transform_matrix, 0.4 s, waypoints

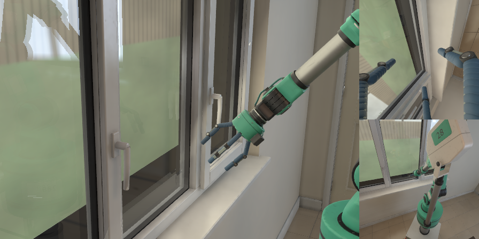R 438 -327 1213, 65 -25 -72, -74 0 -67, 128. Camera 1000 962 1752, -31 -91 -28, -95 32 2
matrix: -0.168 -0.739 0.652 0.438 -0.968 0.000 -0.249 -0.327 0.185 -0.673 -0.716 1.213; gripper: 0.128

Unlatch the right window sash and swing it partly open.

matrix: -0.411 -0.449 0.793 0.372 -0.903 0.319 -0.287 -0.403 -0.125 -0.834 -0.537 1.235
